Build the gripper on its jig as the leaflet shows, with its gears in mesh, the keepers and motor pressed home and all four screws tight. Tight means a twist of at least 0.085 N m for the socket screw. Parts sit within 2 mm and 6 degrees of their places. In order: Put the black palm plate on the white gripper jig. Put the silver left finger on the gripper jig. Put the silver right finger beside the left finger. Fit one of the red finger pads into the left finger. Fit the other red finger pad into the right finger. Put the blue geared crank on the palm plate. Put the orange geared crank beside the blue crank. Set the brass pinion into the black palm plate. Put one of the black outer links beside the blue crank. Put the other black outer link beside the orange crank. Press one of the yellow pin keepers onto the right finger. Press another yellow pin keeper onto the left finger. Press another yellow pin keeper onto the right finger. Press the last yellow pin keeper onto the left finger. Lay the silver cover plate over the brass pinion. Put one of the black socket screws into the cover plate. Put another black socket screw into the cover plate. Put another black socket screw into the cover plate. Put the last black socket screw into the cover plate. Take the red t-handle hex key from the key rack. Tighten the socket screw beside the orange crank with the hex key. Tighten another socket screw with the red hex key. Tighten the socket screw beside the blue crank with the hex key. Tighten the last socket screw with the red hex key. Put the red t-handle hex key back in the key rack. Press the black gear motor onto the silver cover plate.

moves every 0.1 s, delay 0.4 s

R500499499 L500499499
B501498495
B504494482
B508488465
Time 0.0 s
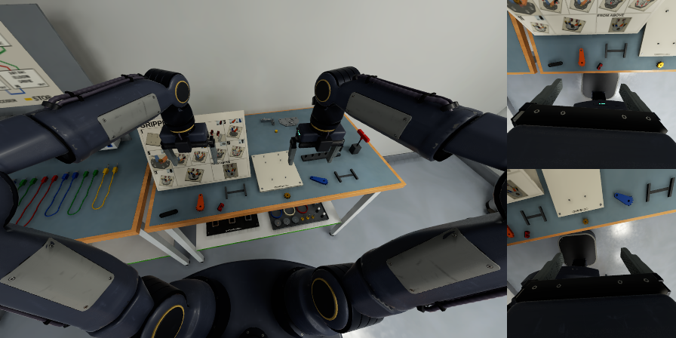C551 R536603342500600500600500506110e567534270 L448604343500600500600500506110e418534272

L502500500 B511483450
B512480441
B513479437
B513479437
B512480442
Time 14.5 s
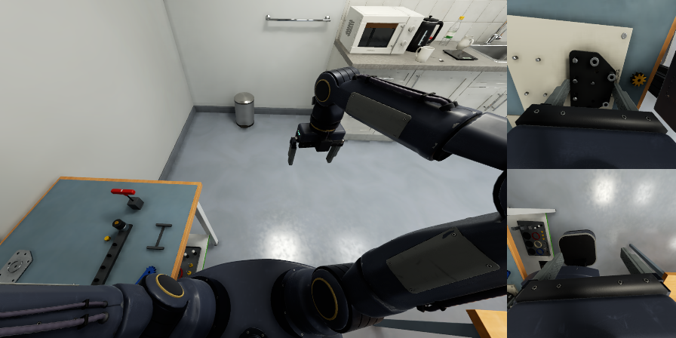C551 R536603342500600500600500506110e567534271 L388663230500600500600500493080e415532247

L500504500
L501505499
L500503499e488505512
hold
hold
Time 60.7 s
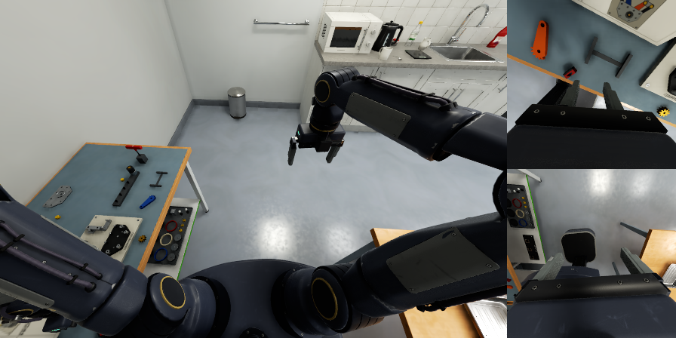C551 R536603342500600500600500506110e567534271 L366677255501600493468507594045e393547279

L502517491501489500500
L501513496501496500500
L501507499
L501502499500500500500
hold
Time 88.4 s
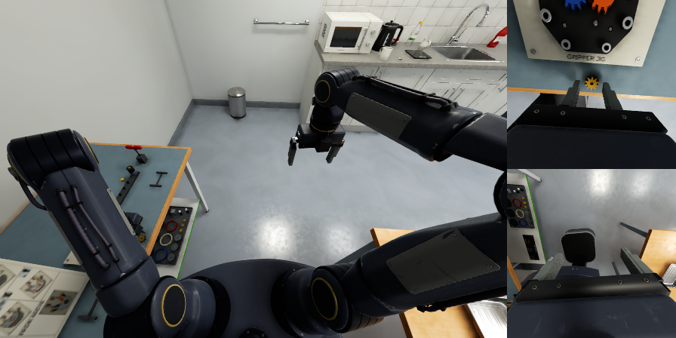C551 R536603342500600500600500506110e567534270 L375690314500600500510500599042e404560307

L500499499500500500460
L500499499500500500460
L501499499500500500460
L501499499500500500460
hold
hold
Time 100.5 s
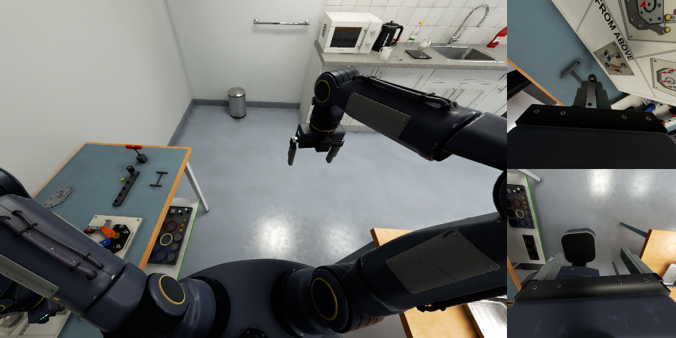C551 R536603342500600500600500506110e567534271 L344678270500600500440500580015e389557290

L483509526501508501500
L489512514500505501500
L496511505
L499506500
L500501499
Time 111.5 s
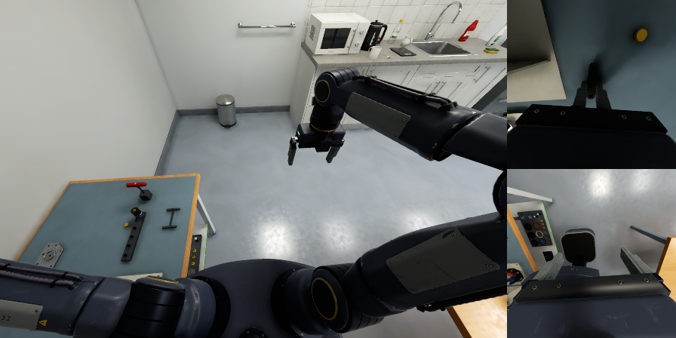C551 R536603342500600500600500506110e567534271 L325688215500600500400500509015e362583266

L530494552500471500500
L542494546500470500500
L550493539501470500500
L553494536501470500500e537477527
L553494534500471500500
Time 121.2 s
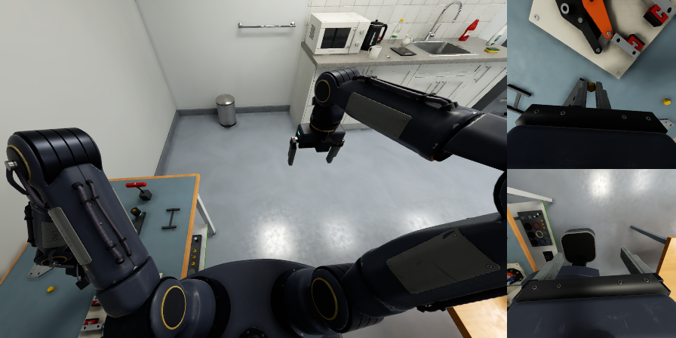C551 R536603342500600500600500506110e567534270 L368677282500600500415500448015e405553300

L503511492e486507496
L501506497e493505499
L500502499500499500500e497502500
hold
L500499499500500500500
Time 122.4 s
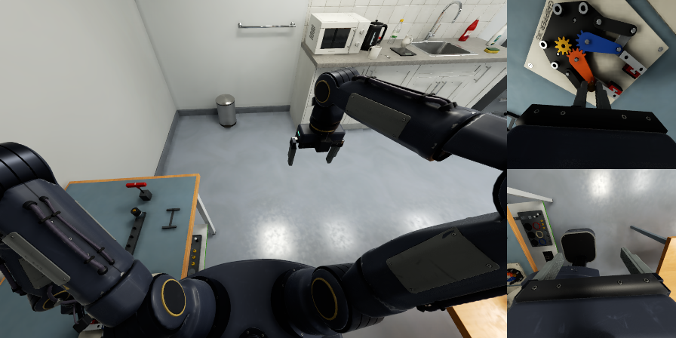C551 R536603342500600500600500506110e567534271 L373682266500600500416500445015e395553293

hold
L501502499
L500504498
L500504498
L500503499
L501503499
L501503499
L500503499
L500502499
hold
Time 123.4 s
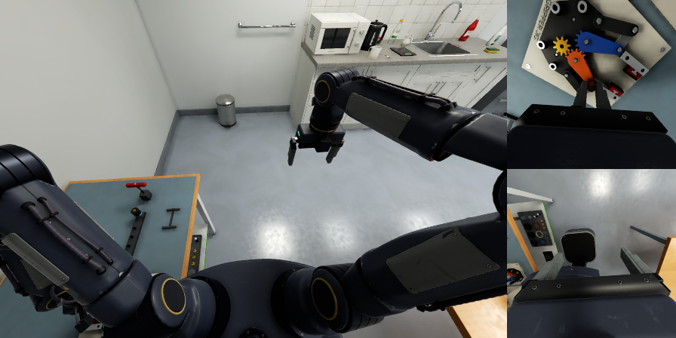C551 R536603342500600500600500506110e567534271 L373684265500600500416500445015e393555293

hold
L500503499
L500506499
L500507499
L500508499
hold
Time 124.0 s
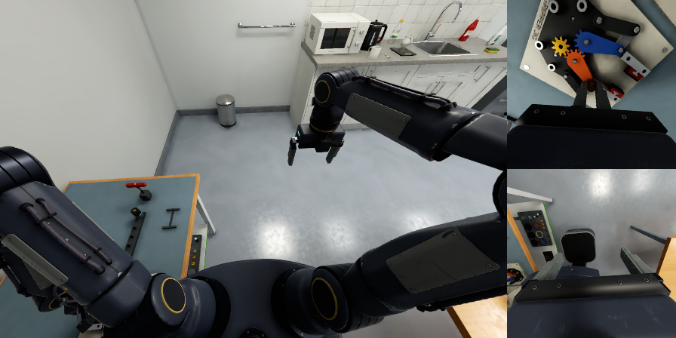C551 R536603342500600500600500506110e567534271 L373685265500600500416500445015e392556293

hold
hold
hold
hold
hold
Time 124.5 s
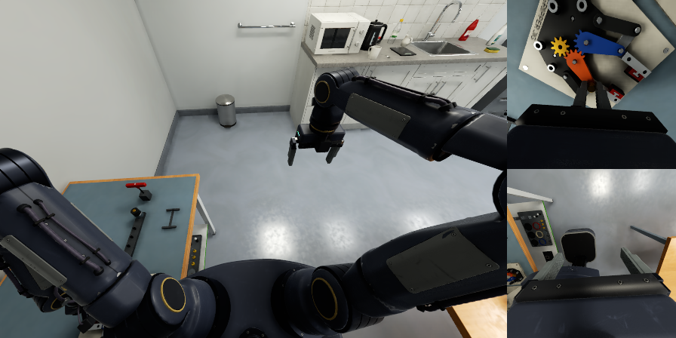C551 R536604342500600500600500506110e566534271 L373685265500600500416500445015e391556293

hold
L500503499
L500500499500500499510
L500500499500500500509
L501500499500500500500
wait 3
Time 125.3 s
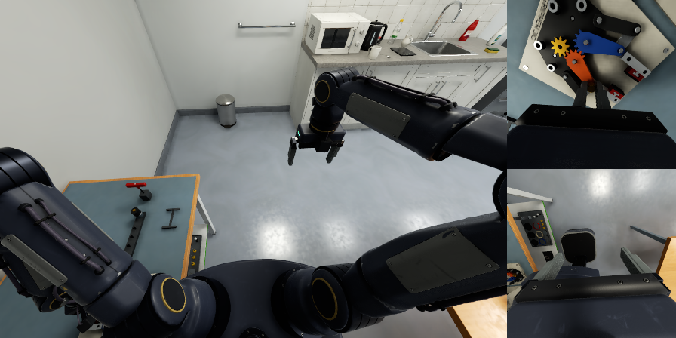C551 R536603342500600500600500506110e567534271 L373685265500600500416500445015e392556293

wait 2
L499489499
L496480497500502500506
L484479489500509501500
L469485480499516502500
L456492473498522502500
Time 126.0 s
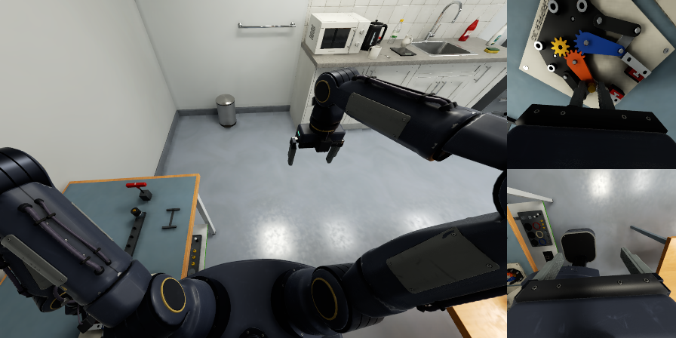C551 R536603342500600500600500506110e567534271 L373685265500600500416500445024e393555293

L448498469498526502500
L446500468498528502500
L447500467497528503500
L447500467497528503500
L446500468497528503500
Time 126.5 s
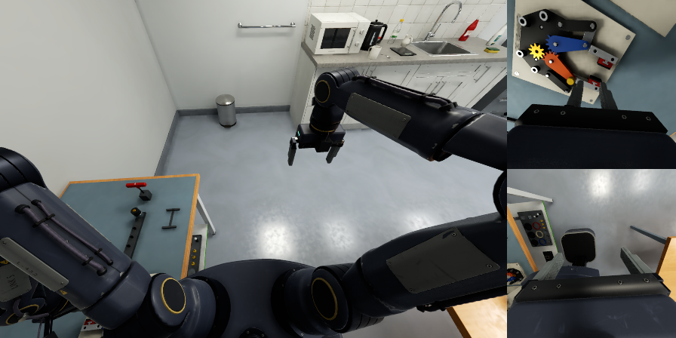C551 R536603342500600500600500506110e567534271 L357677257498600498405497470030e389555288

L446500467496528502500
L447500467496528502500e475527481
L446500467496528502500
L446500468496528502500
L446499468495527502500
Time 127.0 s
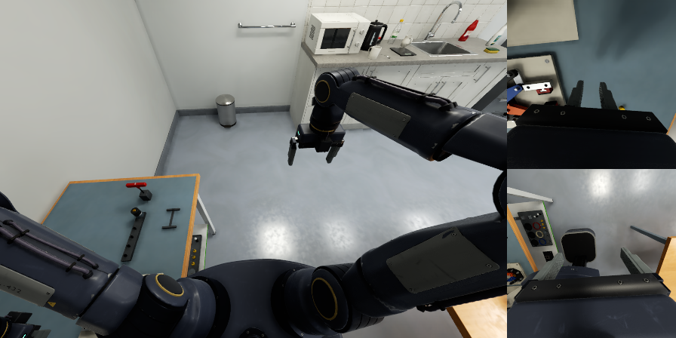C551 R536603342500600500600500506110e567534271 L327677240492600496403493523030e374567278

L448500469495526502500
L452502471495525502500
L459506475496522502500
L468512481497517502500
L477517486497512501500
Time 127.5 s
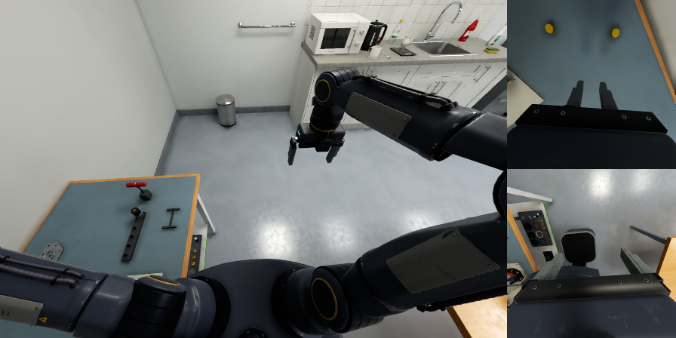C551 R536603342500600500600500506110e567534271 L297678223487599493428496569030e361584264

L487516494499506501500
L495513498500502501500
L499507499
hold
hold
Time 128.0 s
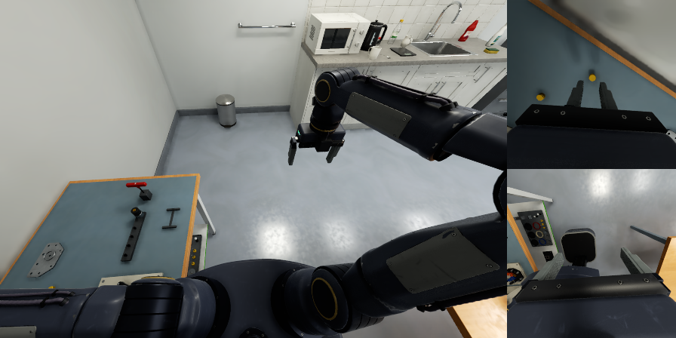C551 R536603342500600500600500506110e567534271 L280683213484598491453500588030e356599252

hold
hold
hold
L501499501
hold
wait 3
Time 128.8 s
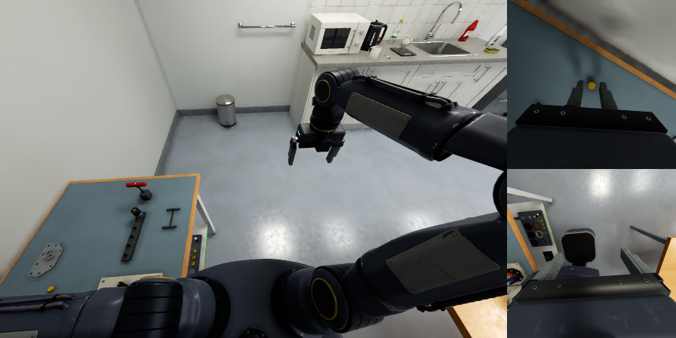C551 R536603342500600500600500506110e567534271 L278687212483598491454500589030e355603250

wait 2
L501505499
L501511499
L501512499
L500508500
L501504500
hold
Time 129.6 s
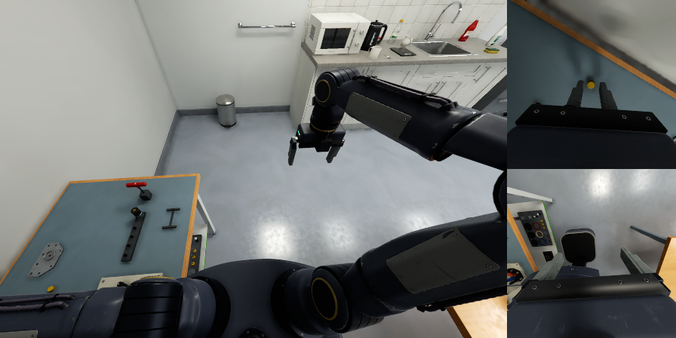C551 R536603342500600500600500506110e567534271 L278688213483598491454500589030e355605249

hold
L500499500499500500470
hold
L501499500
hold
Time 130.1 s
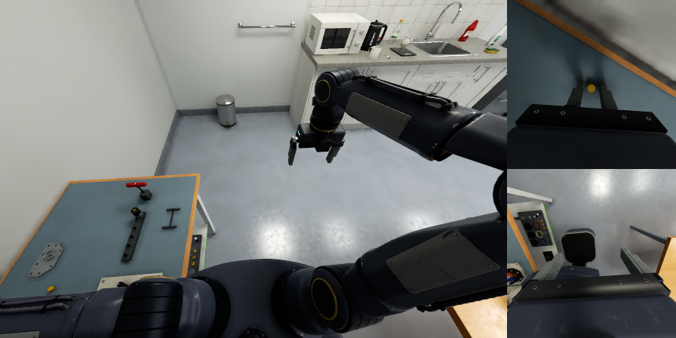C551 R536603342500600500600500506110e567534271 L278692213483598491454500589030e355607249

hold
hold
hold
hold
L507494502501498500500
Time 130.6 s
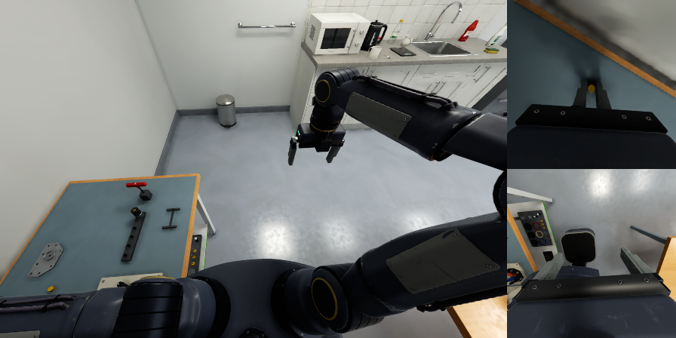C551 R536603342500600500600500506110e567534271 L278692213483598490454501589015e355607249

L516489505501495500500
L530488511501489500500e504467530
L544492516501483499500
L553493520500479498500
L556493520500477497500
L559493521500476498500
L559494521500477498500
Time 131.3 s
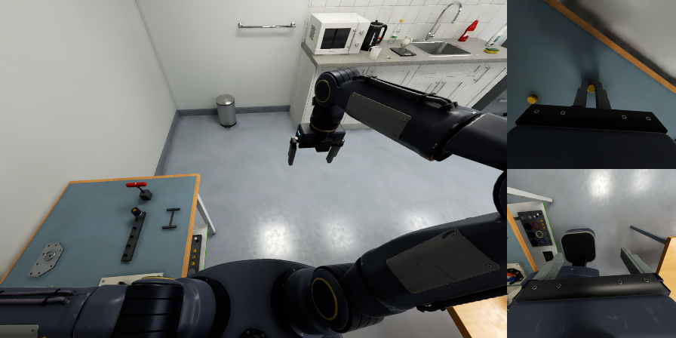C551 R536603342500600500600500506110e567534271 L288689216484598490444499583015e358593261

L559494521500477498500
L558493521499477499500e522477529
L558493521499477499500e524479529
L559493520499478499500
L559492516498479500500
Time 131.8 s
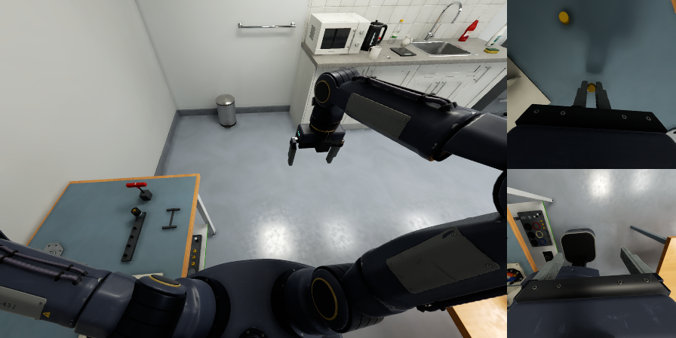C551 R536603342500600500600500506110e567534271 L318686227492599485415501553015e368575277

L560491512498480500500
L557491507499484500500
L552491503499487500500
L544494500499490500500
L534498499500493500500
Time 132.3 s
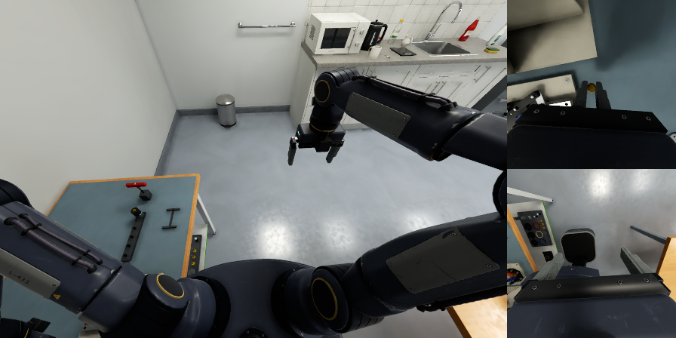C551 R536603342500600500600500506110e567534271 L350682237499598481401502514015e382562288

L520504498500496500500
L509508498
hold
L501501500
hold
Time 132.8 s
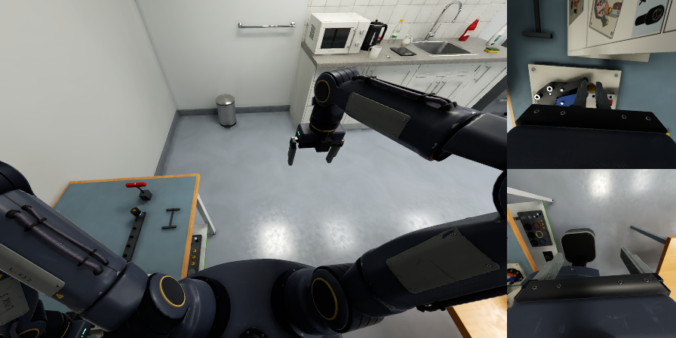C551 R536603342500600500600500506110e567534271 L373679238502598480400501494015e388554285

hold
hold
hold
L500500498
hold
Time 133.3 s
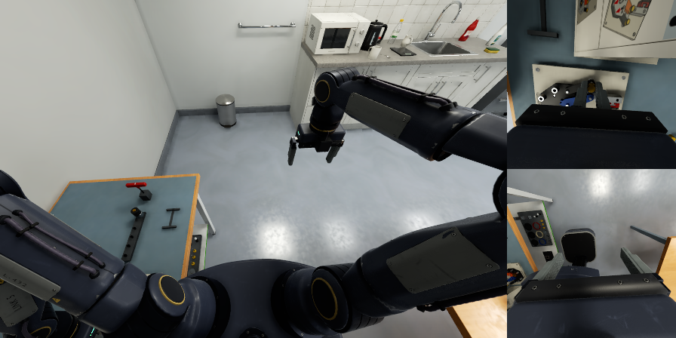C551 R536603342500600500600500506110e567534271 L375681238502598480400501494015e387555285

hold
L501500499
hold
hold
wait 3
L500501499
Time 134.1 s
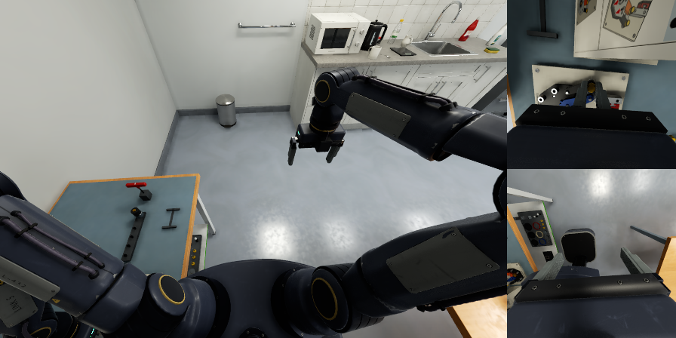C551 R536603342500600500600500506110e567534271 L375681237502598480400501494015e386555284

L500503499500499501500
L501504499
L501504499
L501503500
L500503499
L501503499
L501502500
hold
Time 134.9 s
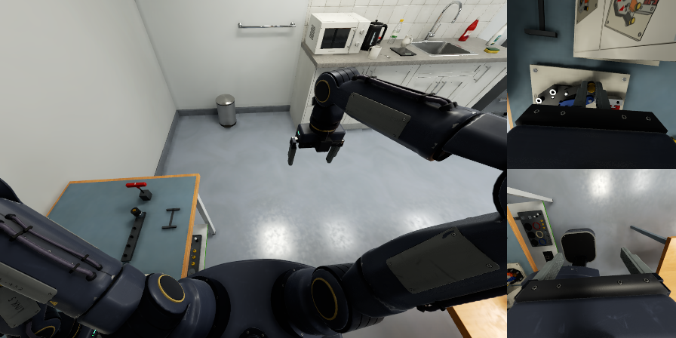C551 R536603342500600500600500506110e567534271 L375683237502598480400500493015e385556283

hold
L500503499
L500505499
L500507500
L500507500
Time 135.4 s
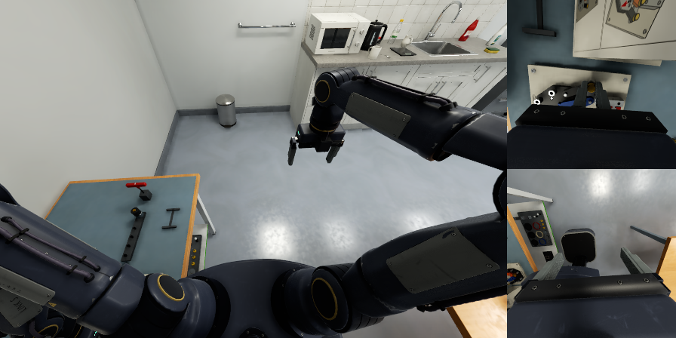C551 R536603342500600500600500506110e567534271 L375684237502598480400500493015e384556282

L500508500
hold
hold
hold
hold
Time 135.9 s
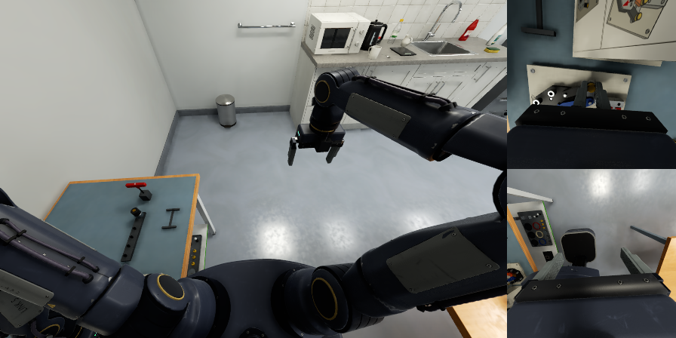C551 R536603342500600500600500506110e566534271 L374685237501598479400500493015e382557281

hold
L500503500
L500500500501500499510
L501499500501500499509
hold
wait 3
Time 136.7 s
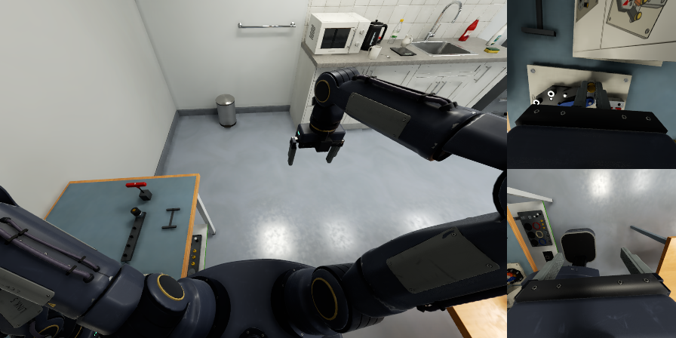C551 R536603342500600500600500506110e567534271 L375684237502598480400501493015e383557282

hold
L500500499
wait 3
L500490499
L496480500500502500506
L483479503501509499500
L467484505502517497500
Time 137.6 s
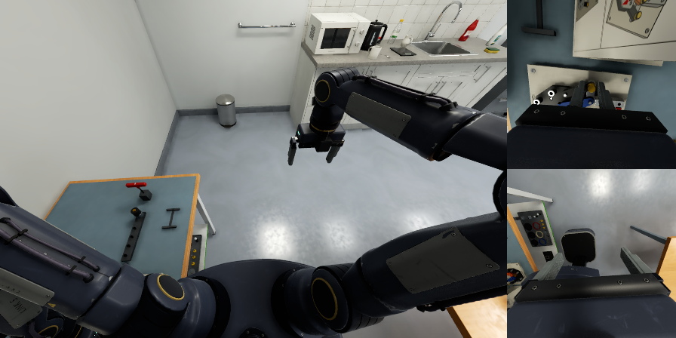C551 R536603342500600500600500506110e567534271 L375685237502598480400501493024e383557282

L452492506503524496500e494510508
L443498508504529495500e484516502
L439501509505530496500e480517496
L439501509505530497500
L438500509504531497500
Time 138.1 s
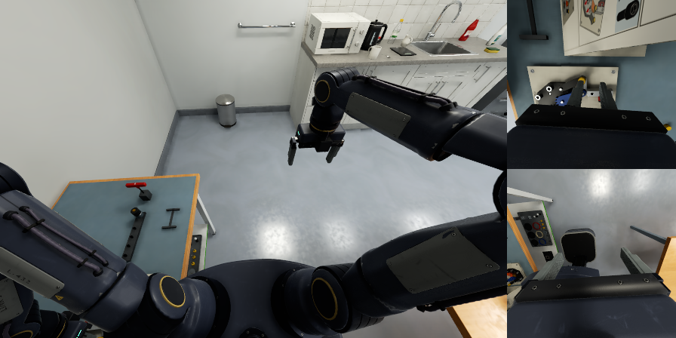C551 R536603342500600500600500506110e567534271 L364676239502598482401504511030e388556287

L439500509504532497500
L438501507505532498500
L441501501505532498500
L450500482504532499500
L463500462504530500500
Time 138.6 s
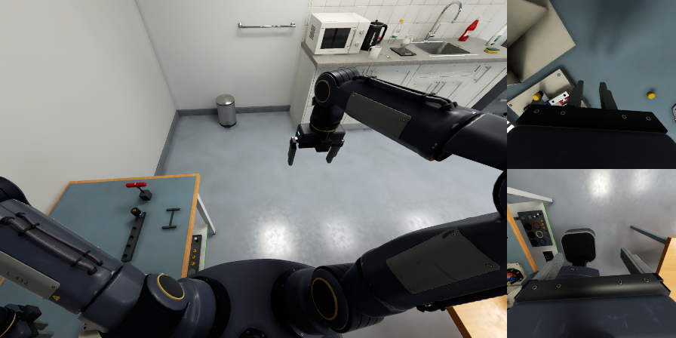C551 R536603342500600500600500506110e567534271 L331677245501599488423509564030e376567284

L480500446504525500500
L495500439503518500500
L504500437502514501500e492509462
L506500436502513501500e494511462
L506503440502512501500
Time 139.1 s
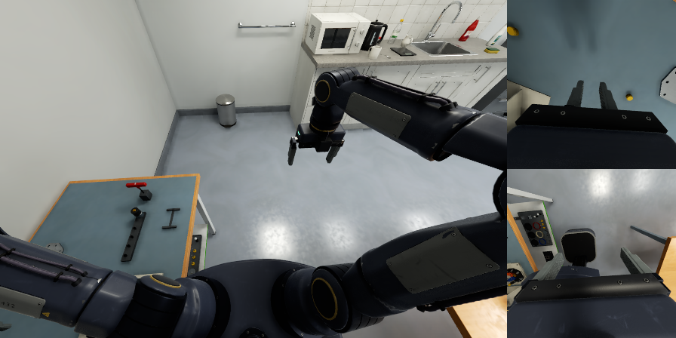C551 R536603342500600500600500506110e567534271 L305677237501600495471505596030e364579267

L505506447501511500500
L504512458501509500500
L503517471501506501500
L502517484500503501500
L501513493
